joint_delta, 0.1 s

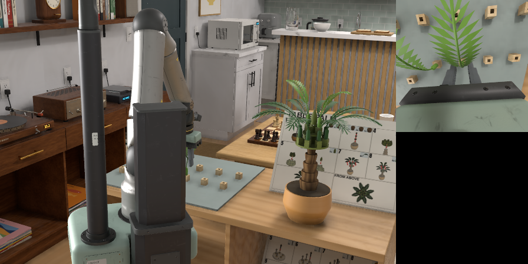R joints 13 17 -20 130 9 26 6, 381 -217 79, 10 -11 -99, -71 -70 0, 26. Torso joints 516. Base. Camera -1233 258 686, 91 -29 -28, -30 -95 2

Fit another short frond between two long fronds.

R502503502501503496497500 B500500500
